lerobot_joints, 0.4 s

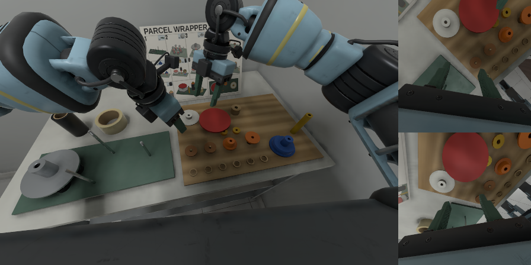R joints 122 19 -78 78 -78 98 -70, 547 -53 158, -16 19 -97, -75 -66 0, 61. L joints 123 30 -80 117 -94 86 -142, 457 46 149, 19 -22 -96, -76 -65 0, 60. Torso joints 351. Base. Head -5 54. Camera 206 -6 441, 58 -5 -81, -8 -100 0
{"right_j1.pos": 122.4, "right_j2.pos": 19.0, "right_j3.pos": -78.3, "right_j4.pos": 77.5, "right_j5.pos": -77.5, "right_j6.pos": 97.5, "right_j7.pos": -70.2, "right_grip.pos": 55, "left_j1.pos": 123.1, "left_j2.pos": 30.1, "left_j3.pos": -80.1, "left_j4.pos": 117.2, "left_j5.pos": -93.8, "left_j6.pos": 85.5, "left_j7.pos": -141.9, "left_grip.pos": 55, "t1.pos": 350.5, "forward.pos": 0.0, "left.pos": 0.0, "turn_left.pos": 0.0, "pan.pos": -4.6, "tilt.pos": 54.4}

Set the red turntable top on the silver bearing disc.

{"right_j1.pos": 120.5, "right_j2.pos": 22.9, "right_j3.pos": -79.0, "right_j4.pos": 71.7, "right_j5.pos": -79.7, "right_j6.pos": 98.0, "right_j7.pos": -80.5, "right_grip.pos": 55, "left_j1.pos": 121.1, "left_j2.pos": 21.2, "left_j3.pos": -82.5, "left_j4.pos": 106.6, "left_j5.pos": -97.8, "left_j6.pos": 83.3, "left_j7.pos": -143.7, "left_grip.pos": 55, "t1.pos": 350.5, "forward.pos": 0.0, "left.pos": -0.1, "turn_left.pos": 0.0, "pan.pos": -4.6, "tilt.pos": 54.4}
